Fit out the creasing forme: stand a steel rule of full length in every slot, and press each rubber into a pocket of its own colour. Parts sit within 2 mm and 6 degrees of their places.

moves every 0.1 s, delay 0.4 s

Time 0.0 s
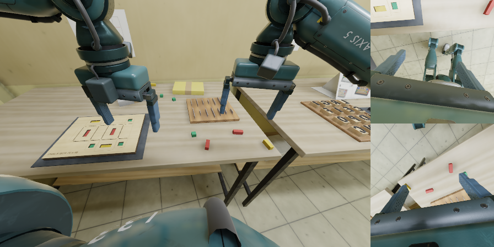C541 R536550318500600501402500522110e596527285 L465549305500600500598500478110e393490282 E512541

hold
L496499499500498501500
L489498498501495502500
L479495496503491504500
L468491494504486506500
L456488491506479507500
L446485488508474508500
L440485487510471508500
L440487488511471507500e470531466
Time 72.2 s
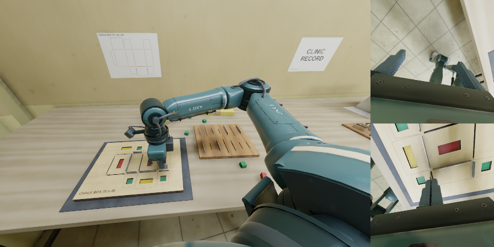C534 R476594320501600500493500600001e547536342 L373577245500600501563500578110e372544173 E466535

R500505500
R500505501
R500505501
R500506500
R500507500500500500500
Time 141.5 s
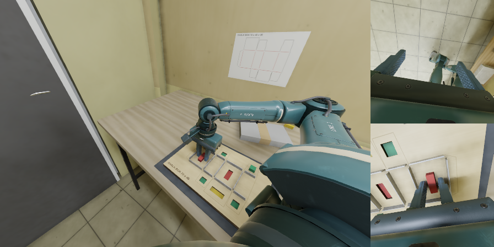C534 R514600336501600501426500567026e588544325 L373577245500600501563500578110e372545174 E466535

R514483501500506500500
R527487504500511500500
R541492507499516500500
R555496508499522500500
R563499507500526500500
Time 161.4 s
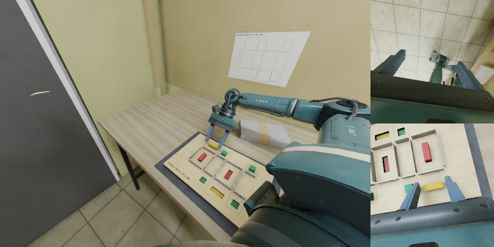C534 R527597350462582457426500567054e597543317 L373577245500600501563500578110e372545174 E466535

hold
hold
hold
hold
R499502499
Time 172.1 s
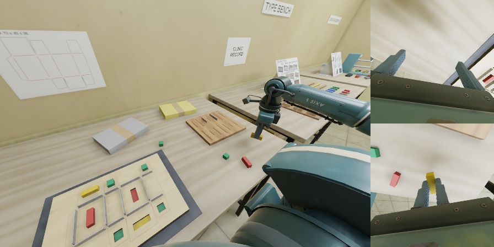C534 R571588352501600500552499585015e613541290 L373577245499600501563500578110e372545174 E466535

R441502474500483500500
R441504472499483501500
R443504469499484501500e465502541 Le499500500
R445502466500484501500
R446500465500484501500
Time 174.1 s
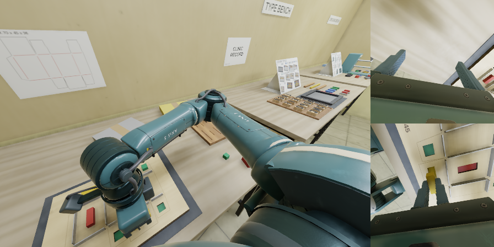C534 R468593281501600500448501585015e516543338 L373577245499600501563500578110e372545174 E466535

R500504501
R499507502
R499508502
R500507501
R500506500
R500505500
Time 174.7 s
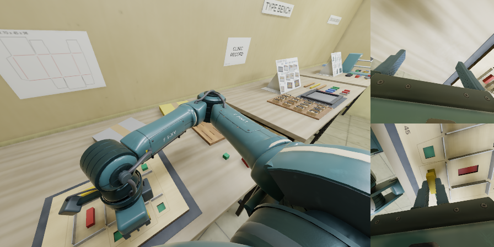C534 R468595281501600500448501585015e515544338 L373577245500600501563500578110e372545174 E466535

R500505500
R500505500
R500506500
R500508501
R500509501
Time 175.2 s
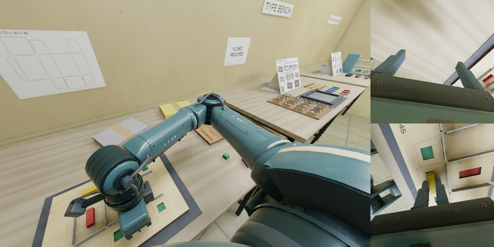C534 R467598282501600500448501585015e516547338 L373577245500600501563500578110e372545174 E466535

hold
R499505501
R499502501
hold
R499502501501500500500
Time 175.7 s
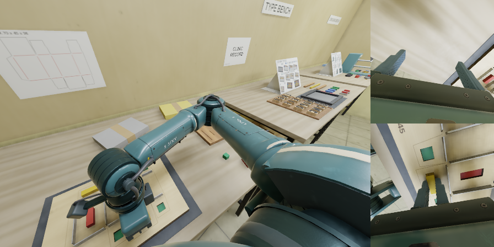C534 R467600282501600500448501585015e516548338 L373577245499600501563500578110e372545174 E466535

hold
hold
R500500500500500500500
hold
hold
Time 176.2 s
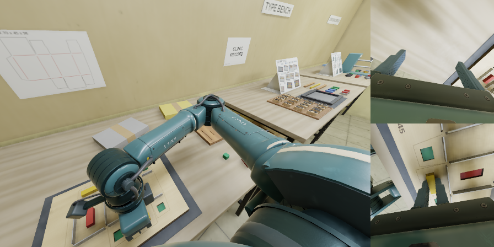C534 R467600282501600500448501585015e516548338 L373577245499600501563500578110e372545174 E466535

hold
R500500500500500500514
R500500500500500500511
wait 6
R500497500
R500488501
R501482503501500500514
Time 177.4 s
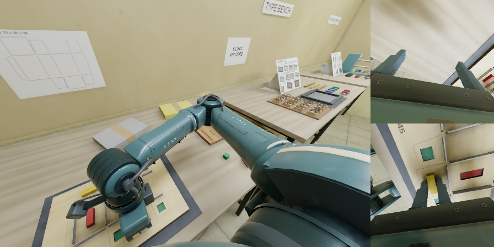C534 R467600282501600500448501585025e516547338 L373577245500600501563500578110e372545174 E466535

R504482507
R510486516
R519490527
R529494536499499500500
R537496544500498500500
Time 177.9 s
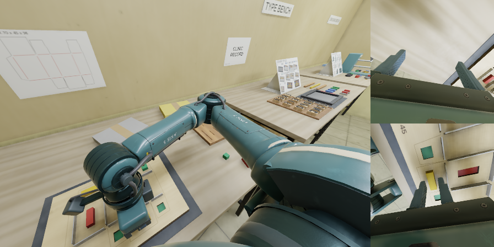C534 R467595282501600500448500585026e516545338 L373577245500600501563500578110e372545174 E466535

R543498547
R546499545500499499500
R548500543500498499500
R549502540
R550502540
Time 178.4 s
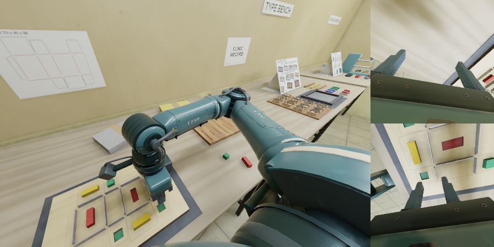C534 R479590298500600500447500585040e539543342 L373577245500600501563500578110e372545174 E466535

R551502538500499500500
R553501535500498500500
R556499530
R553498525501499499500
R548498522501499499500
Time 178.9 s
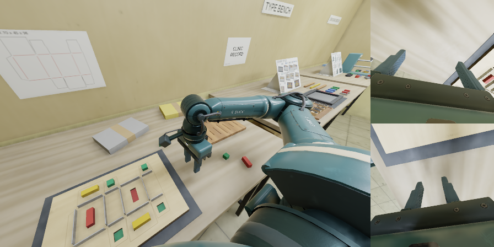C534 R505591320501600500445500583040e578544332 L373577245500600501563500578110e372545174 E466535

R538499518500498499500
R526500513
R515500508
R507500504
hold
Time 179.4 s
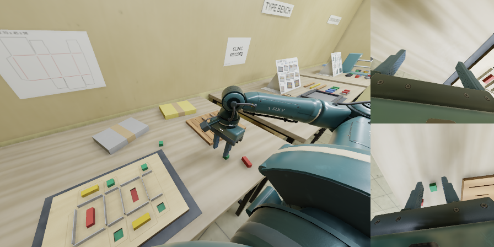C534 R533590335500600500443500582040e603541310 L373577245500600501563500578110e372545174 E466535

hold
hold
hold
R499506500
R498513500
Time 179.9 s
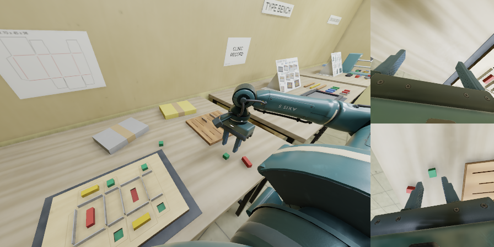C534 R541590339501600500442501581040e607540304 L373577245500600501563500578110e372545174 E466535

R498518499
R498518499
R499517499
R500516500
R500513500
R500508501500500500460
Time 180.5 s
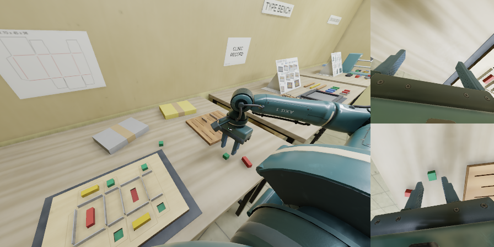C534 R541595339501600500442501581040e606541305 L373577245500600501563500578110e372545174 E466535

R500504501
hold
hold
hold
hold
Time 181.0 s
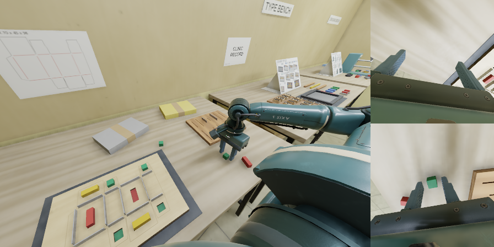C534 R540602339501600500442501581039e606541305 L373577245500600501563500578110e372545174 E466535

R500498500
R500489499
R498478498
R493474498
R485476496500500500500
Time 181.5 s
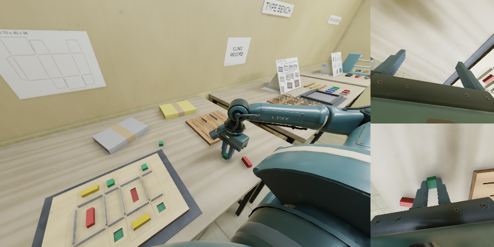C534 R540602339501600500442501581019e606541305 L373577245500600501563500578110e372545174 E466535

R474482493500501500500
R463487488
R453493481500501500500e468503537 Le499500500
R449498475500502500500e461502540
R449499471e456501539
